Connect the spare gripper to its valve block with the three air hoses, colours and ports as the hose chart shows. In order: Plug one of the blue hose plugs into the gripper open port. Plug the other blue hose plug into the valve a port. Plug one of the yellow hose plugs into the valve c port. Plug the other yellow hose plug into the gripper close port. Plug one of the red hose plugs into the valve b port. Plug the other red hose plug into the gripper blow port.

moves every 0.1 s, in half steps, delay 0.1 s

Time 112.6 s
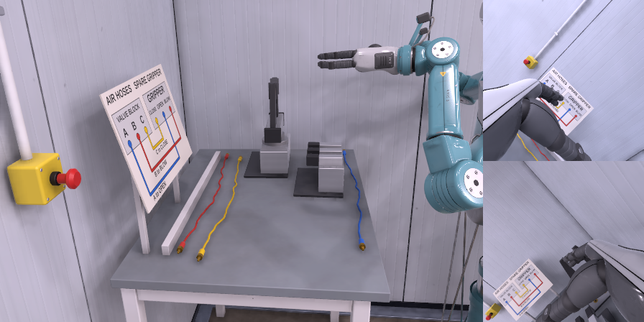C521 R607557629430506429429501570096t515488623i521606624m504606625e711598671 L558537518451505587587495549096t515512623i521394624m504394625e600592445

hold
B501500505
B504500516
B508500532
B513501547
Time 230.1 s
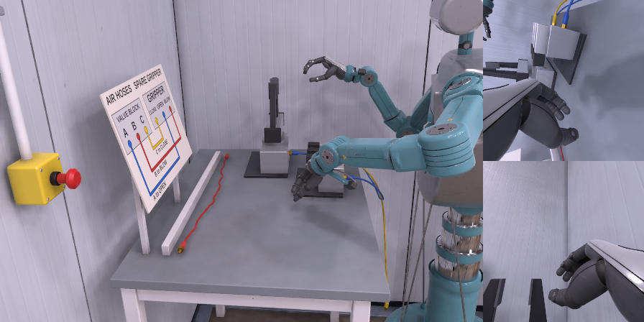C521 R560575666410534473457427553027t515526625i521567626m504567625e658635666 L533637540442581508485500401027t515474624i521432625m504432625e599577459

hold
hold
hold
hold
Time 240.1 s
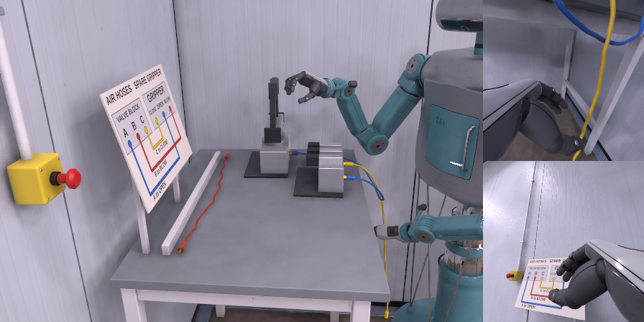C521 R538575585445534423433427516027t515526625i521567626m504567625e616635645 L617709594513568572598499482056t515489624i521418625m504418625e676643507

hold
hold
hold
hold
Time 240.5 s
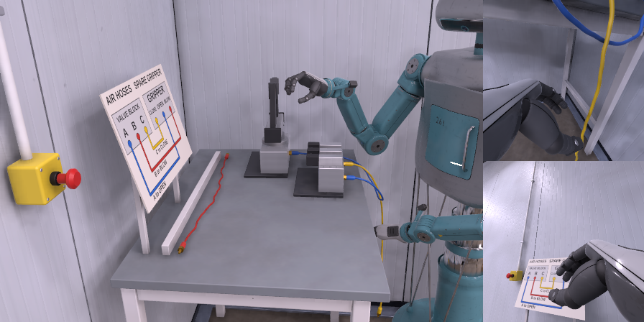C521 R538575585445534423433427516027t515526625i521567626m504567625e616635645 L616709594513568572598500482056t515489624i521418625m504418625e676644507

hold
hold
hold
hold
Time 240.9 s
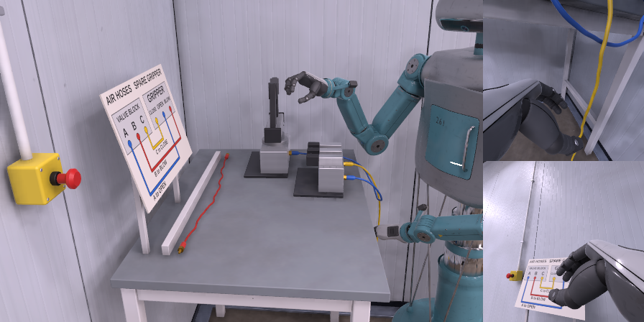C521 R538575585445534423433427516027t515526625i521567626m504567625e616635645 L616709594513568572598500482056t515489624i521418625m504418625e676644507

hold
hold
hold
hold
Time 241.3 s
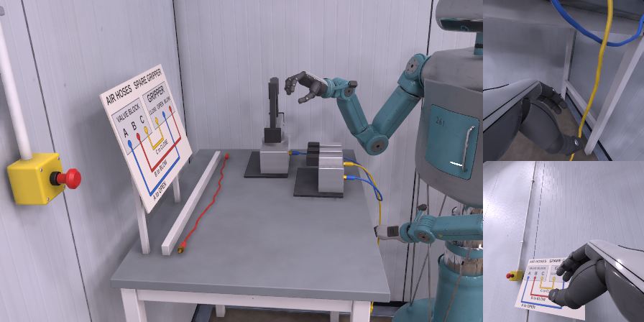C521 R538575585445534423433427516027t515526625i521567626m504567625e616635645 L616709594513568572598500482056t515489624i521418625m504418625e676644507

hold
hold
hold
hold
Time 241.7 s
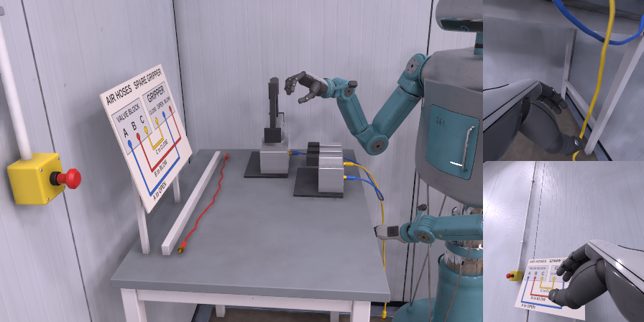C521 R538575585445534423433427516027t515526625i521567626m504567625e616635645 L616709594513568572598500482056t515489624i521418625m504418625e676644507

hold
hold
hold
hold
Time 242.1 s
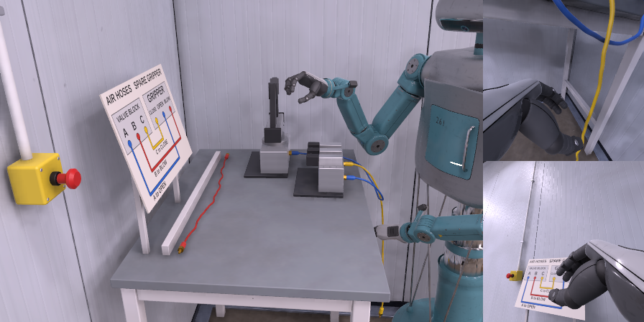C521 R538575585445534423433427516027t515526625i521567626m504567625e616635645 L616709594513568572598500482056t515489624i521418625m504418625e676644507

hold
hold
hold
hold
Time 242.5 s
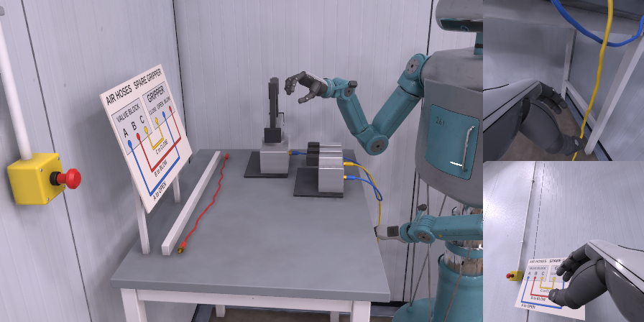C521 R538575585445534423433427516027t515526625i521567626m504567625e616635645 L616709594513568572598500482056t515489624i521418625m504418625e676644507

hold
hold
hold
hold
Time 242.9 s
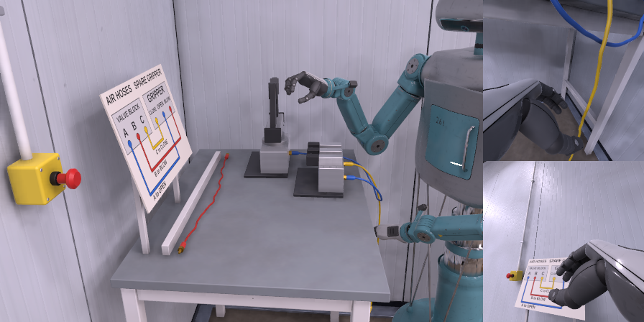C521 R538575585445534423433427516027t515526625i521567626m504567625e616635645 L616709594513568572598500482056t515489624i521418625m504418625e676644507

hold
hold
hold
hold
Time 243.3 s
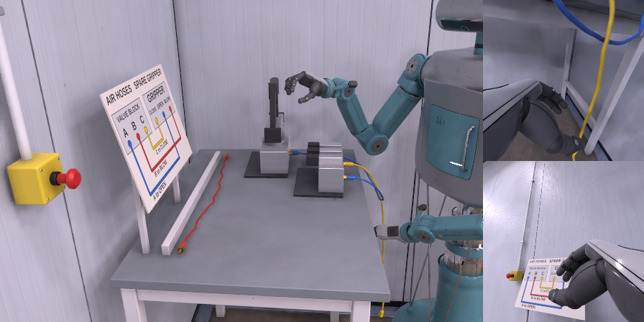C521 R538575585445534423433427516027t515526625i521567626m504567625e616635645 L616709594513568572598500482056t515489624i521418625m504418625e676644507

hold
hold
hold
hold
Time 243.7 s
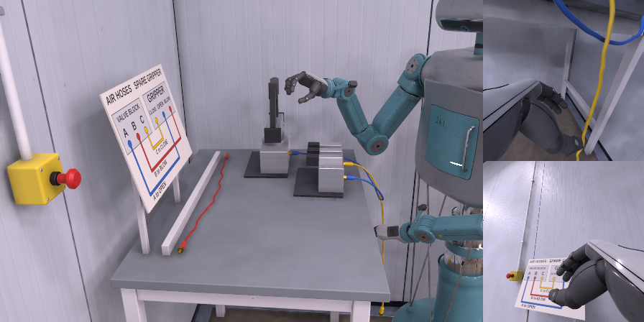C521 R538575585445534423433427516027t515526625i521567626m504567625e616635645 L616709594513568572598500482056t515489624i521418625m504418625e676644507

hold
hold
hold
hold
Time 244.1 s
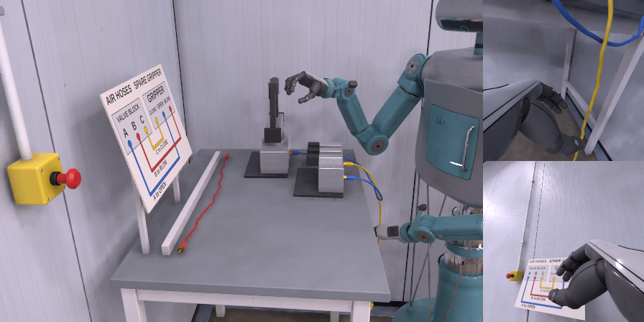C521 R538575585445534423433427516027t515526625i521567626m504567625e616635645 L616709594513568572598500482056t515489624i521418625m504418625e676644507

hold
hold
hold
hold
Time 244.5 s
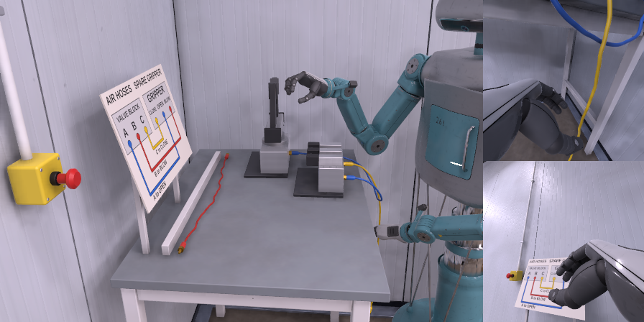C521 R538575585445534423433427516027t515526625i521567626m504567625e616635645 L616709594513568572598500482056t515489624i521418625m504418625e676644507

hold
hold
hold
hold
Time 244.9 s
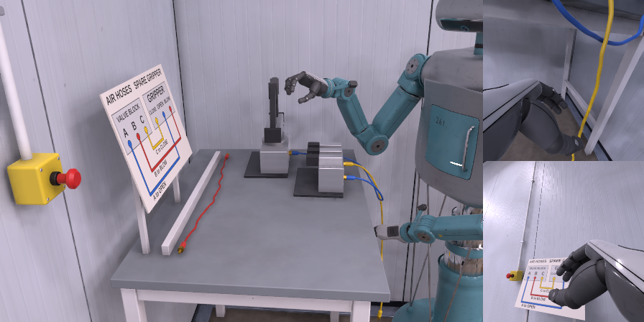C521 R538575585445534423433427516027t515526625i521567626m504567625e616635645 L616709594513568572598500482056t515489624i521418625m504418625e676644507

hold
hold
hold
hold
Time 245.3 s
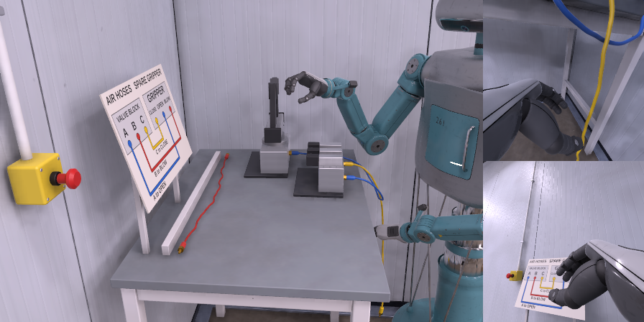C521 R538575585445534423433427516027t515526625i521567626m504567625e616635645 L616709594513568572598500482056t515489624i521418625m504418625e676644507

hold
hold
hold
hold
